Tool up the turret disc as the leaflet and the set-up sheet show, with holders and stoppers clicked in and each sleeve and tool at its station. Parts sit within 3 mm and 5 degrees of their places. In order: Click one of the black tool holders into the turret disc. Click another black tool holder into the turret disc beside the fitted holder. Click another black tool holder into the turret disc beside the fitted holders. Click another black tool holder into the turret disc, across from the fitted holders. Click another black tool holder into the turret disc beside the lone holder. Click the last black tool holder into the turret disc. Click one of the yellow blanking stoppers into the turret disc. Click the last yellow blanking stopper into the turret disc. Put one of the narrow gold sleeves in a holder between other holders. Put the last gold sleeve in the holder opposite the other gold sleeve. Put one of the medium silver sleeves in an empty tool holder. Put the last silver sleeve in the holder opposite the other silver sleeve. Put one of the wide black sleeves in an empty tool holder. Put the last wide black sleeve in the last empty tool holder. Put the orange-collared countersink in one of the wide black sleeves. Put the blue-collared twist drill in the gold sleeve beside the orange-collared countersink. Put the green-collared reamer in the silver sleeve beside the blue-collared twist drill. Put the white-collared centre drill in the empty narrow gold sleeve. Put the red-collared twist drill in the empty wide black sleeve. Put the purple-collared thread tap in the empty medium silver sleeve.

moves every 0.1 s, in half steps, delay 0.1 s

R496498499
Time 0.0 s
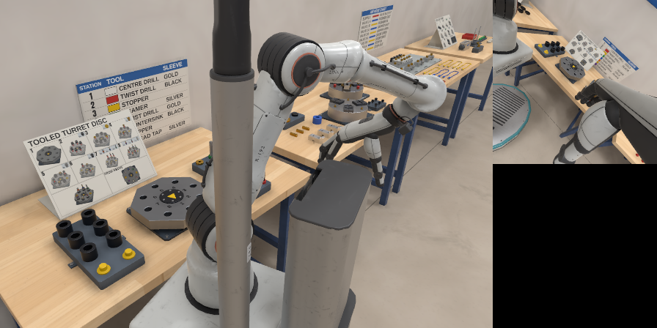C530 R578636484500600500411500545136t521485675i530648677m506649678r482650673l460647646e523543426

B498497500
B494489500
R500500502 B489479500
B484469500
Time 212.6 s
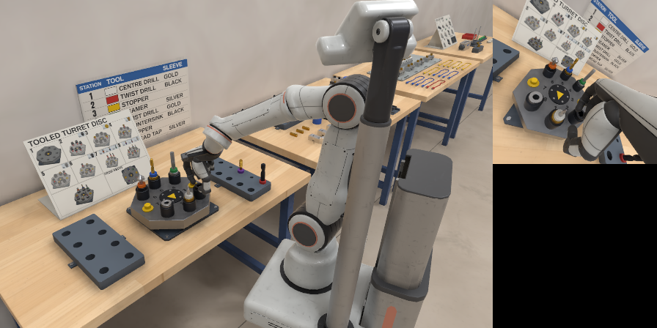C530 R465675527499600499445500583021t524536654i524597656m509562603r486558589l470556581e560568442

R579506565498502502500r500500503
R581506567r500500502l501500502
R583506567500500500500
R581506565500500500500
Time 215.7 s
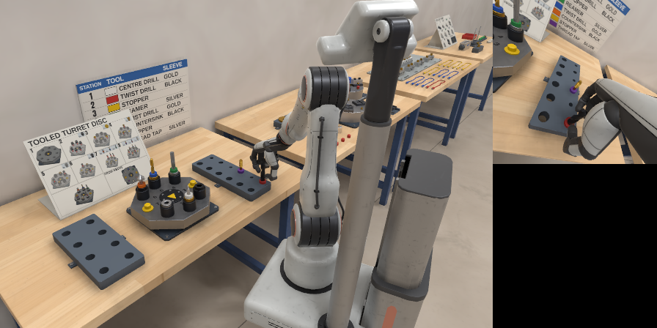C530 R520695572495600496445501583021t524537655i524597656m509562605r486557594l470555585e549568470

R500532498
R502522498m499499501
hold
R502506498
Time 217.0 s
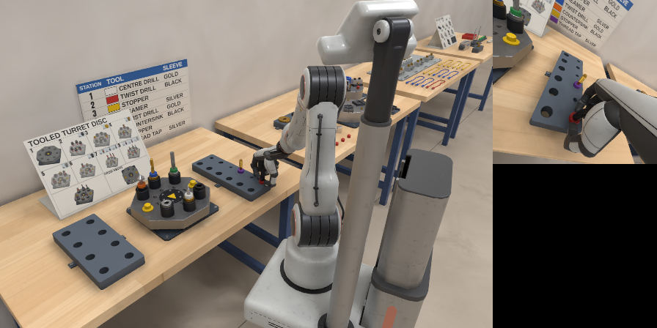C530 R520701573494600497445500583010t524544653i525589654m509561604r486557593l470555584e549569473

Rt502520491i503481491m500500495r500500496l501501496
Rt503522491i504479491m500500495r500500496l501501496
R498502498m500500495r500500496
R498494498i504479490m500500496r500501496l500501497
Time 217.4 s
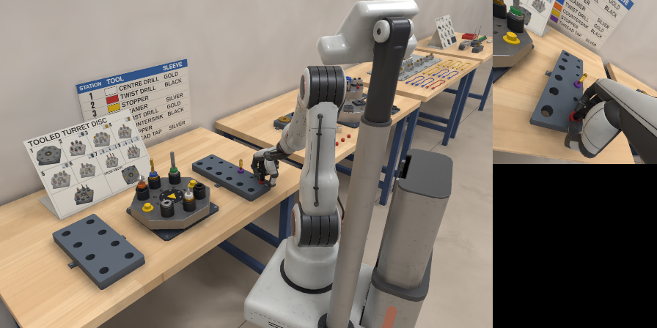C530 R520701573494600497445500583007t525546653i526589654m509561597r486557587l470556578e549569473

R498486498t502522490m500500496r500501496l500501497
R498470498m500500496r500501496l500501497
R498458498m500501496r499501497l500501497
R498452498
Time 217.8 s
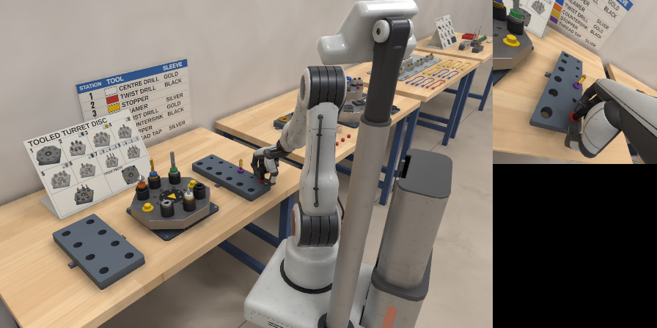C530 R520697572494600496445500584007t524546653i525588655m509561592r486558582l470558575e549568469

R495448497t503520491i504480490m500502498r499502498l500501498
R477446486
R458448474
R437452460i503481490m500501499r500502499
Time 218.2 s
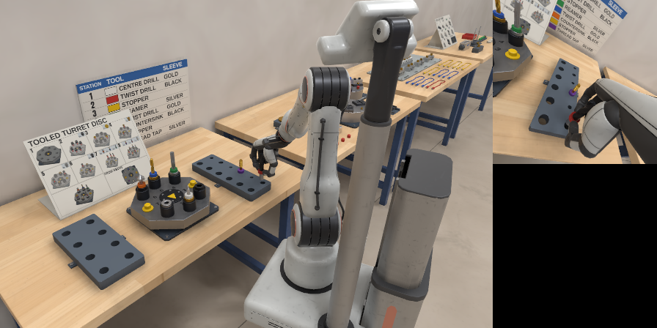C530 R516686570494600497445500584008t524546654i526588655m509563590r486560580l469559572e549567460

R423460453t503519491
R416464450
R416466448i504482491
R416466448
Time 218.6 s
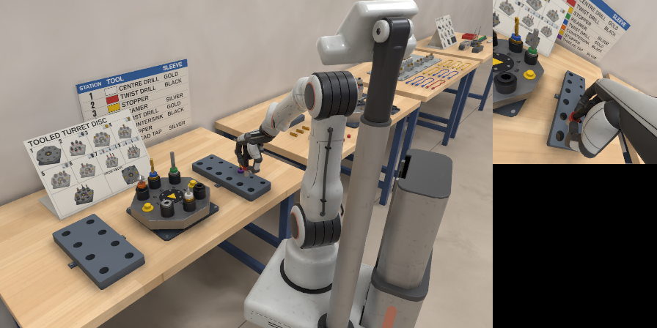C530 R499678560495600497445500584009t525546653i525588655m509564589r486561580l469559572e551567448

R413466446
R413466446
R413466446
R416468450
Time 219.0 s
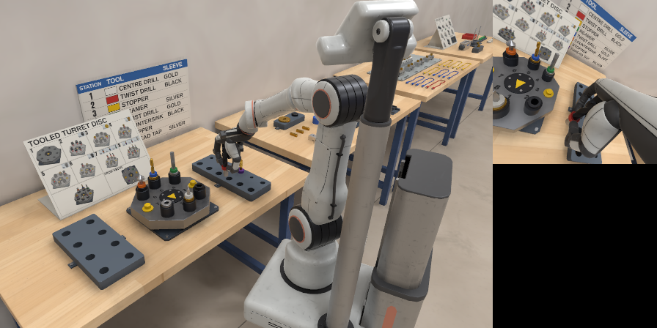C530 R480671548495600497445500583009t525546653i527589655m509564589r486561580l469559572e555567444

R423474455
R435484460
R449494470498500502500
R470506482
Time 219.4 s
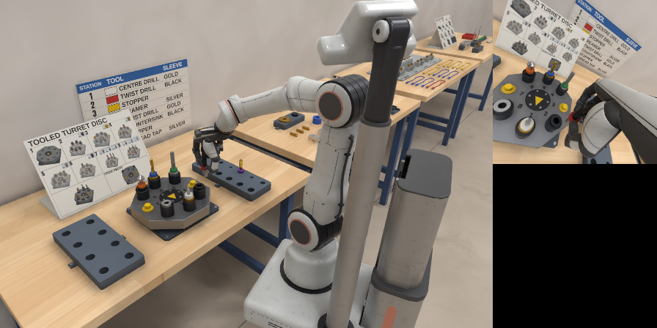C530 R464666538495600497445500584009t525546653i527589655m509564589r486561580l469559572e556567445

R486512491
R497508496
R500502498
hold
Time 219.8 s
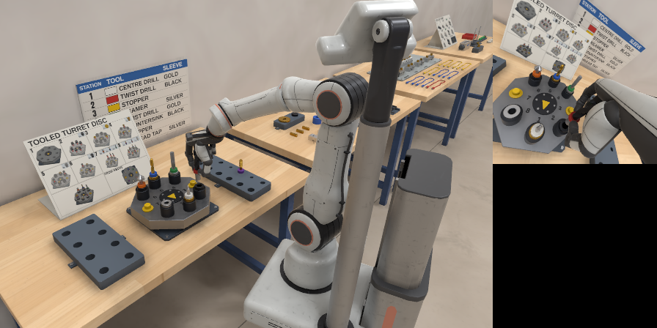C530 R461668537495600496445500584009t525546653i527589655m509564589r486561580l469559572e555567446

hold
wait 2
R502498500
R504498501
hold
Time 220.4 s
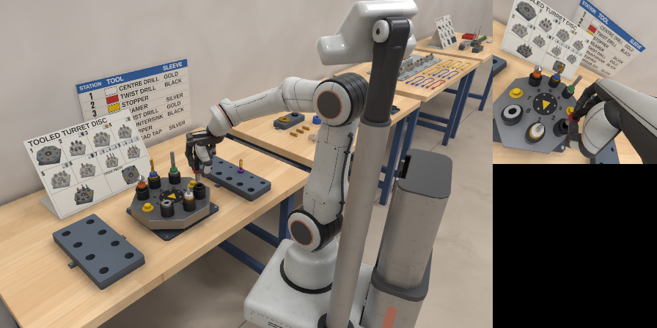C530 R461668536494600496445500584009t525546653i527589655m509564589r486561580l469559572e555567446

hold
Rt504518492
hold
R500502500
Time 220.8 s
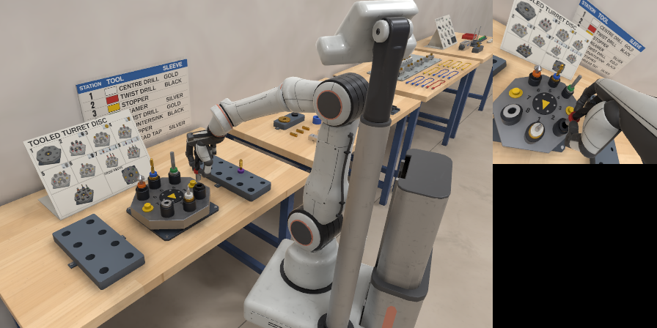C530 R461668537494600496445500584009t526546653i527588655m509564589r486561580l469559572e555567446

R502518500
R502534500
R502534502
R502526500
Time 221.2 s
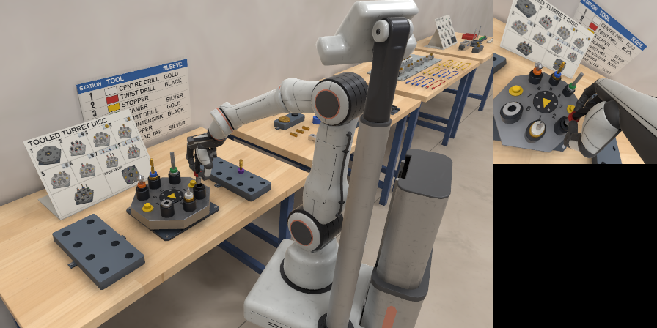C530 R461673537494600496445500583009t526546654i527588655m509564589r486561580l469559572e553567448

R502514500
hold
hold
hold
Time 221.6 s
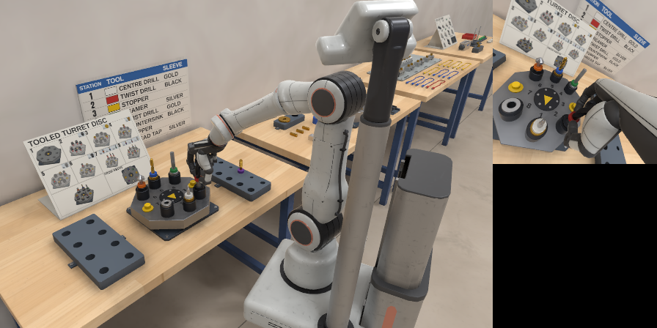C530 R462676537494600496445500584009t526546654i527588655m509564589r486561580l469559572e552567449

R500506500
R500516500
R500526498
R502528498
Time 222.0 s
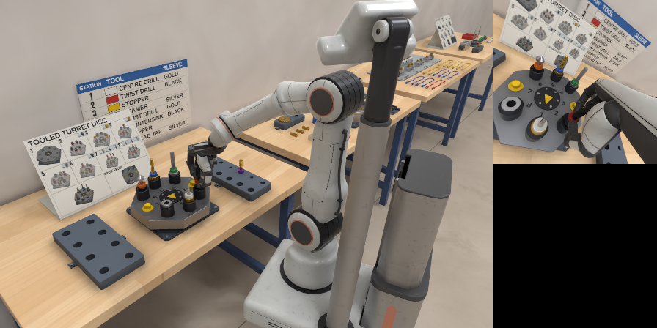C530 R461680537494600496445500584009t526546654i527588655m509564589r486561580l469559572e551566450

R502518500
hold
Rt502520492i502481490
hold
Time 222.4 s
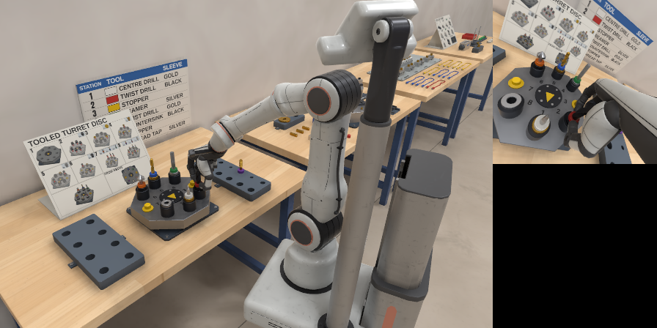C530 R461682537494600496445500584009t526546653i527588655m509564589r486561580l469559572e550566451

R500502500t501515494i501485493
Rt500505498i501495498
R502500500t500499500i501500500
R502498500t500499500i501501500
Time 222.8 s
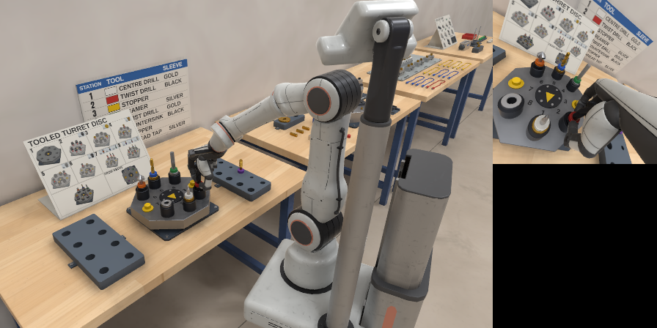C530 R461682537494600496445500584010t526545654i526589655m509564589r486561580l469559572e550566451

Rt500498500i501502500
R500492500t500498500i500502500
R502484502t500494501i500506500m500499503r500499502l500499502
R509474512t499494501i499506501m500499508r500500505
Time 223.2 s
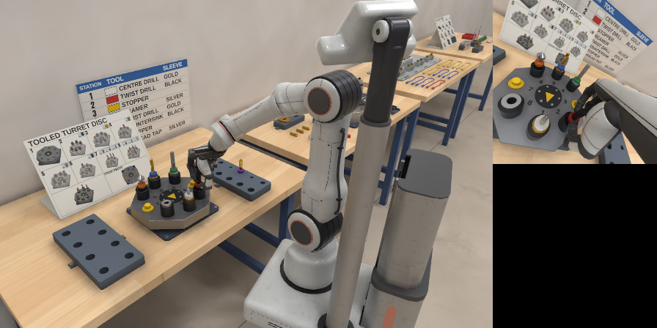C530 R462680537494600496445500583015t526541654i526593655m509564589r486561580l469559573e551567450

R518470527t498495500i498504501m500497510r500498505l501498507
R531476549502500498500t498498500m500499510r500497509l501499505
R542488567m500500508l502497505
R551500577502500498500r500501505l501498504
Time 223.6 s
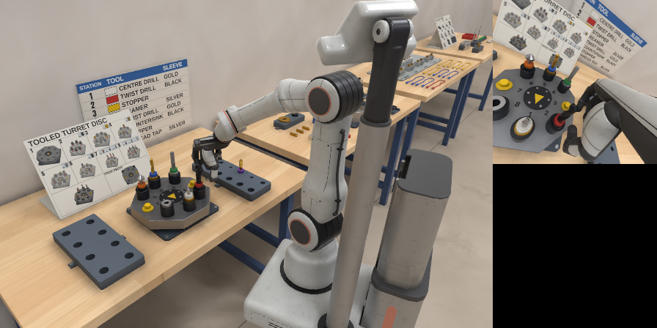C530 R468676547495600497445500583021t524536654i524597656m509561602r486557590l470556579e550566451

R559506586502500498500m500500503r500500503l501498504
R559508588503500495500r500500503
R561508589l500501502
R559508588504502497500
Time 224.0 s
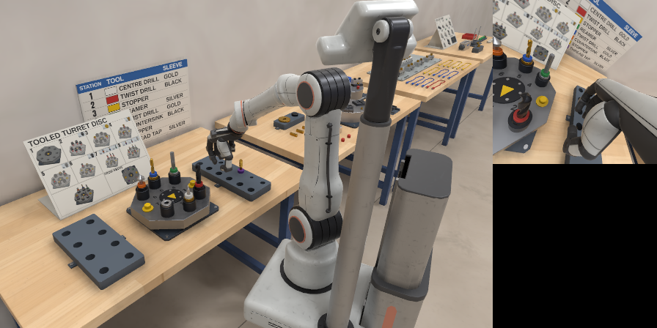C530 R480677566497600497445501583021t524536655i524597656m509561605r486558593l470554583e545567461

R559510586504502497500l500501501
R556510584505500495500
R553512579
R544516564
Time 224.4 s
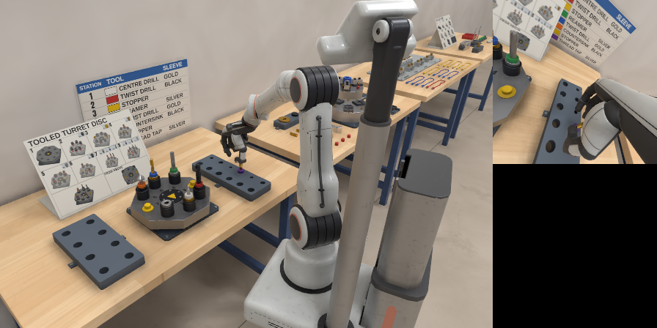C530 R493679585499600498445501583021t524536655i524597656m509561605r486558594l470555584e543569473

R532520546
R518520527504500497500
R508518511
R502508502
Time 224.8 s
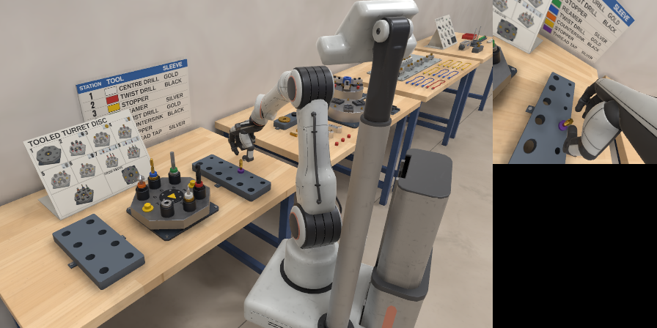C530 R497684593500600499445501583021t524536655i524597656m509561605r486558594l470555584e543572480

hold
hold
hold
hold
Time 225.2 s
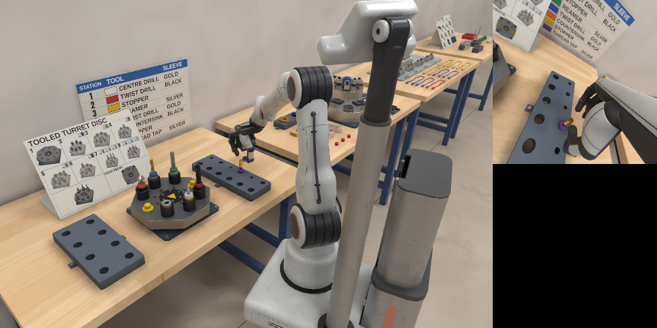C530 R498684593500600500445500583021t524536655i524597656m509561605r486558594l470555584e543572480

hold
hold
R499498496
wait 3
R502516498
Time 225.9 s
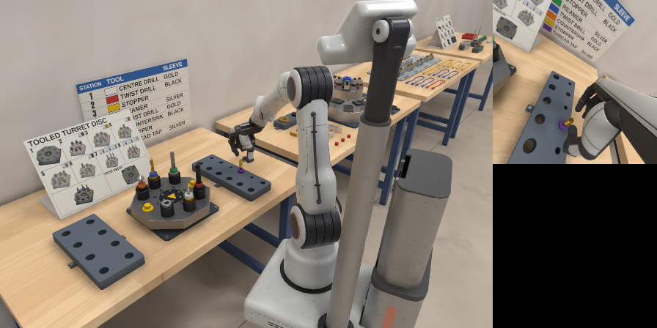C530 R497684592500600500445500583021t524536655i524597656m509561605r486558594l470555584e543571480

R502536498
R501546496
R502546498
R502546498
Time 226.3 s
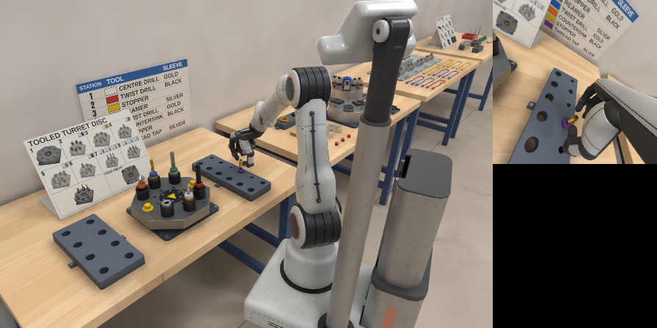C530 R498692592500600499445501583021t524536655i524597656m509561605r486558594l470555584e542573484

R500542498
R500530498
R499522496
R502510498m499501501
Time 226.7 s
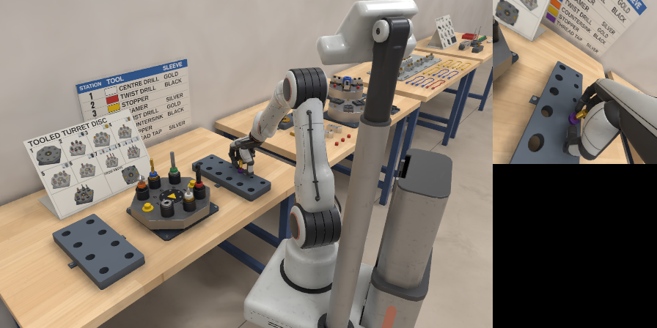C530 R498700592500600500445500583021t524536655i524596656m509561605r486558594l470555584e541575488

R501506496
hold
Ri499501502
Rt500503500i499499502
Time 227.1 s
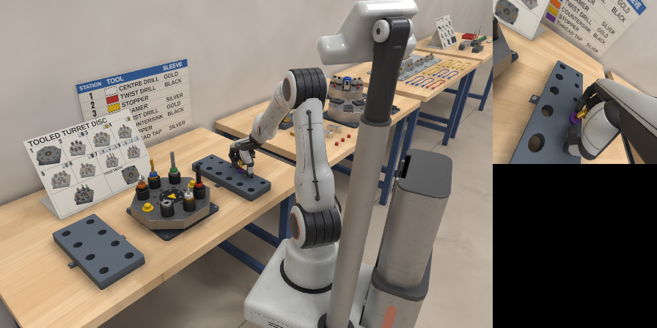C530 R497701593500600500445500583021t524536655i524596655m508562606r486558594l470555584e541575488

Rt500509500i500493501
Rt500502500i500500501
Rt501508497i501492497m501500497r500500498l501500499
Rt502517493i503484493m501499495r500500496l501501496
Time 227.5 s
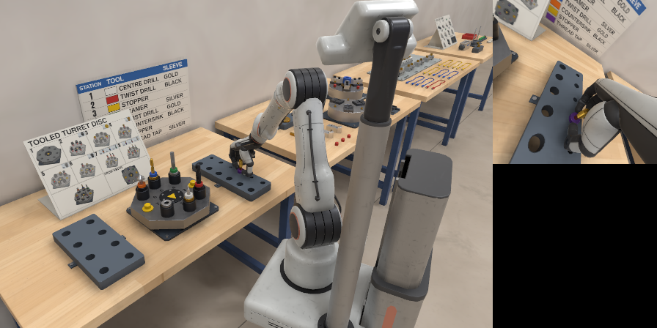C530 R497701593500600500445500583014t524542654i525593655m509562605r486558593l470555584e541575488

Rt503524489i504477489m500500495r500500496
Rt503520491i504481491m500500495r500500496l501501496
Rt503522491i504479491m500500495r500500496l501501497
Rm500500496r500500496l501501497
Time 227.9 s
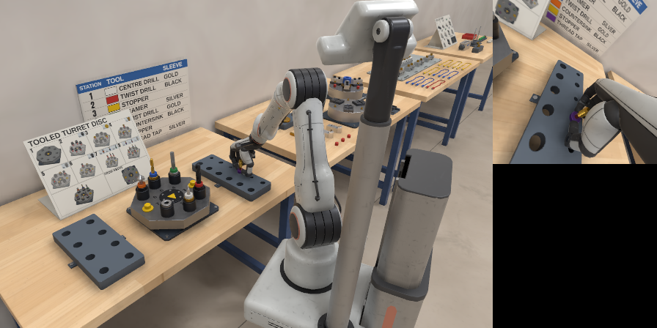C530 R498701592500600500445500583008t525547653i526589654m509562598r486558588l470557579e541575488

Rm500500496r500501496l500501497
Rm500500496r499501496l500500497
R500494498m500500496r499501496l500501497
R500484498t503521490m500501496r499501496l500501497
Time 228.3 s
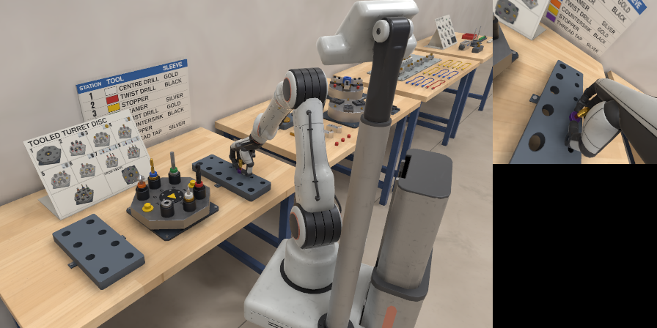C530 R498701592500600500445500583007t525547653i526589655m509562593r486558583l470558575e541575488

R500468498
R500456498m500502498r500502498l500501498
R500448498
R500440498
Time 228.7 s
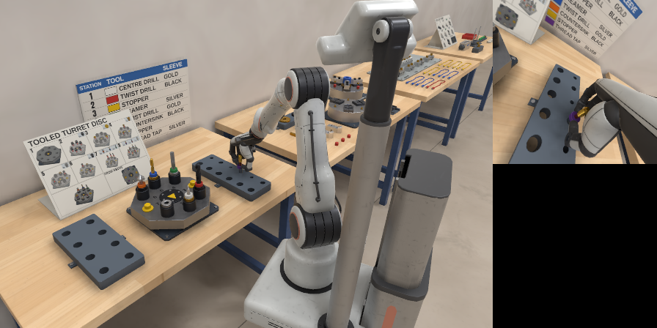C530 R498693592500600500445500583008t525547653i526589655m509564590r486560580l469559572e542573483

R500420500
R500408498
R491406488t502520490r500501499
R480412473
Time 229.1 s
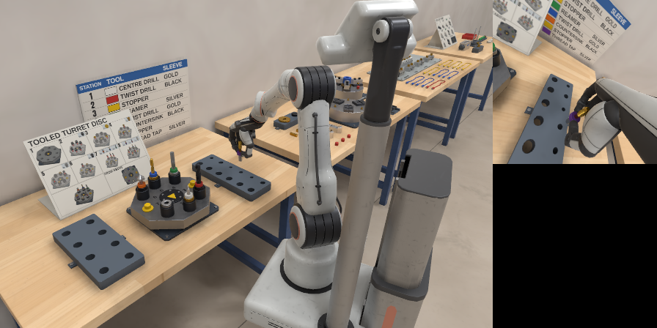C530 R497675591500600500445500583008t525547653i526589655m509564589r486561580l469559572e544570475

R466424452
R452438434500498500500
R441448420500496500500
R438458415
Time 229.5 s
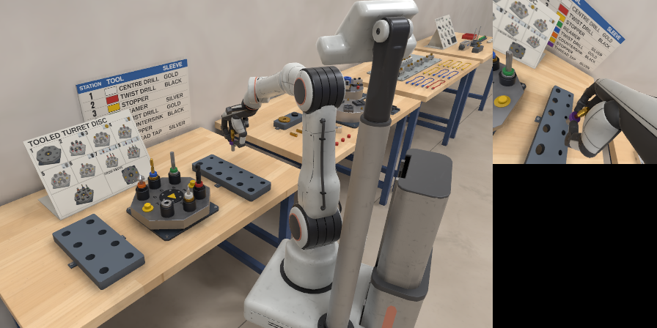C530 R487660578500600501444499583008t525547653i526589655m509564589r486561579l469559572e546567461

R437466413
R435470413498496500500
R435474413
R435474411498496500500
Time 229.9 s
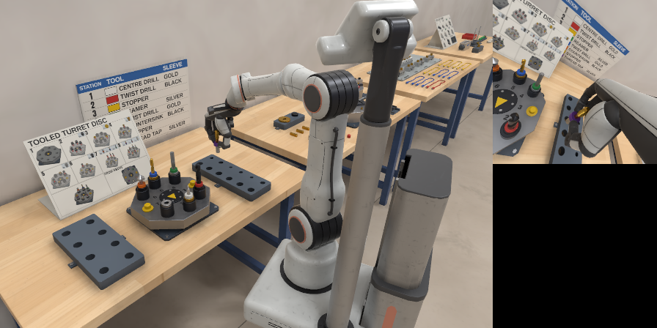C530 R473654559500600501443499582008t525547653i526589655m509564589r486561579l469559572e551566450

R437474413496496501500
R435472413496496501500
R435474413498496500500
R435474413498496500500
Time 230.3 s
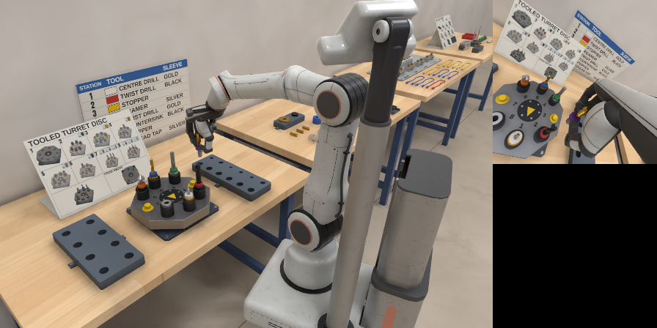C530 R459648540500600501441499581008t525547653i526589655m509564589r486561579l469559572e556567445

R437476413
R435478413496496501500
R436488415
R438500419498496500500
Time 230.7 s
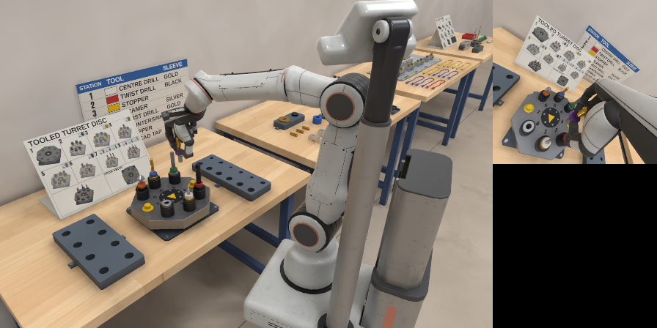C530 R445644521500600501440499580008t525547653i526589655m509564589r486561579l469559572e558567447

R454522434498496500500
R468540452
R480562473
R492576489
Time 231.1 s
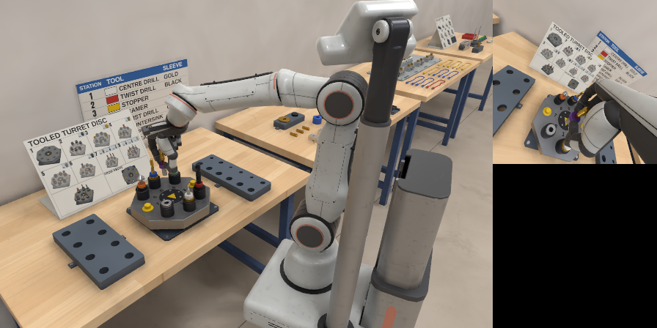C530 R437652510501600501439500579008t525547653i526589655m509564589r486561579l469559572e555567449

R502576498
R504566499
R502544500
R502526500
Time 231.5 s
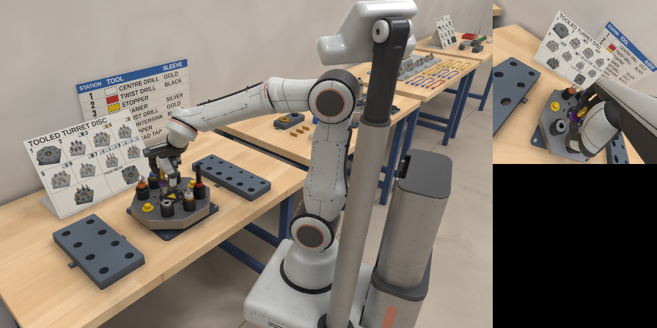C530 R437667510501600500438500579008t525547653i526589655m509564589r486561579l469559572e551566451

R502510502t502519491i503480489
R502502502
hold
hold
hold
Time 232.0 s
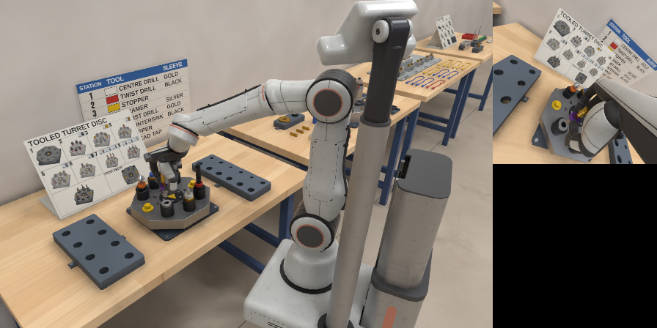C530 R437668510500600500438500579008t525547653i525589655m509564589r486561579l469559572e550566451

hold
hold
R502498502
hold
R502498502
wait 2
R502510500
R502522498
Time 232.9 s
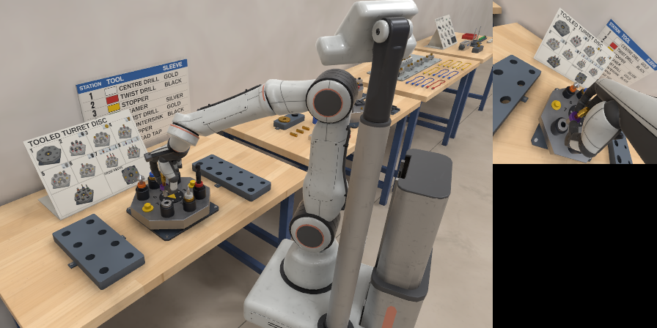C530 R437668510500600500438500579008t525547653i525589655m509564589r486561579l469559572e550566451

R502524498
R502520500
R502520502
R502520500
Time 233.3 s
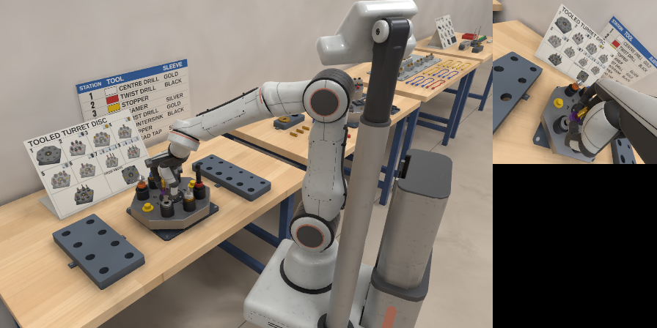C530 R437674510500600500438500579008t525547653i525589655m509564589r486561579l469559572e548566452

R502512500
hold
R502500500
hold
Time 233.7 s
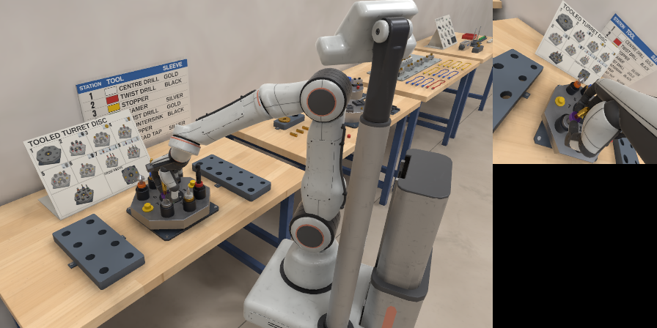C530 R437676510500600500438500579008t525547653i525589655m509564589r486561579l469559572e547567452

R502500500t502520491i504479489
R502506502
R502516502
R502524500
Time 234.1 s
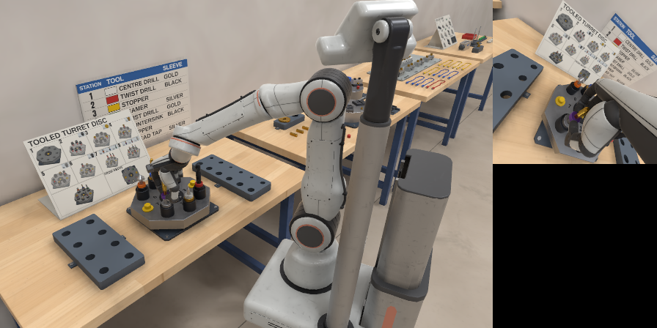C530 R437678510500600500438500579008t525547654i525589655m509564589r486561579l469559572e546567453

R502528500
R502516500
R502504500
R502502500
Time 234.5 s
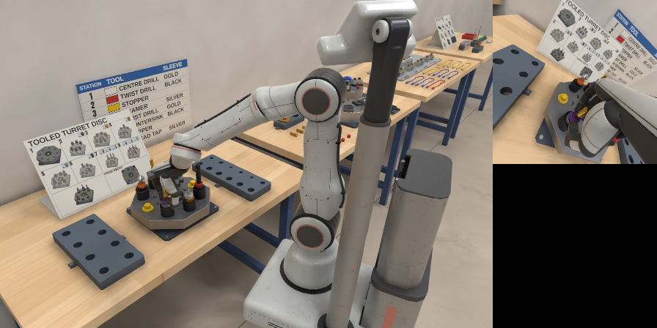C530 R437682510500600500438500579008t525547653i525589655m509564589r486561579l469559572e545567453

hold
Rt501515493i503484492
Rt500505498i501494498
R502500500t500499500i500500501
R502498500t500499500i500501500
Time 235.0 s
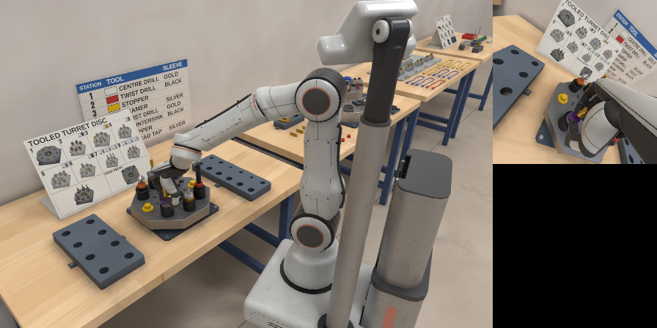C530 R437682510500600500438500579010t525545654i525589655m509564589r486561579l469559572e545567453

Rt500499500i500502500
R502494502t500499500i500502500
R502484500t499494500i499506500m500499502r500499502l500499502
R506464499t499492500i499507501m500499508
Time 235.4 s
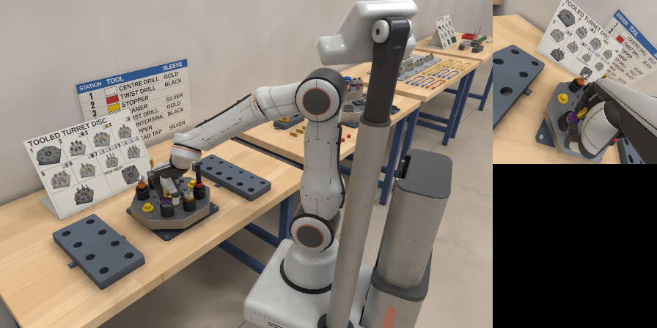C530 R437681510500600500438500579013t525543654i525592655m509564589r486561579l469559572e546567453

R511446496t499494500i499504501m500497511r500497508l500499506
R524430489t500498501m500498510r500498506l502496506
R535416483m500500507l501498508
R543410479m500501504r500500503
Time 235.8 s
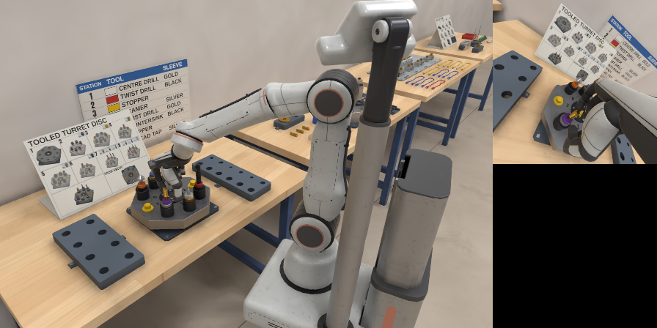C530 R441668508500600500439499579021t524536654i524597656m509561602r486558587l470556579e557567449

R547410478m500501503r500500503l500501504
R545418479r500500503l501500502
R539428482m500500501r500500503
R534446485r500500503l501499501
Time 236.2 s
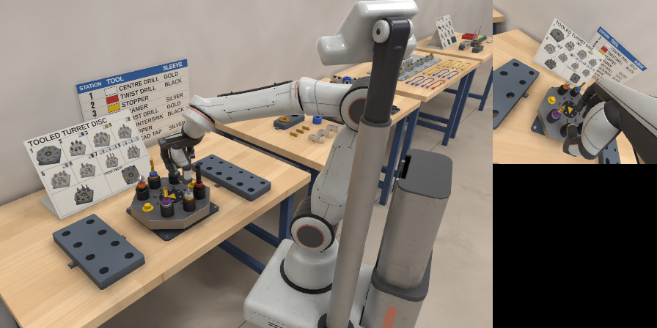C530 R451650503499600501439499579021t524537655i524597656m509562605r486558590l470556584e572570443

R528462486
R518482490r500499502
R511498496
R506504499
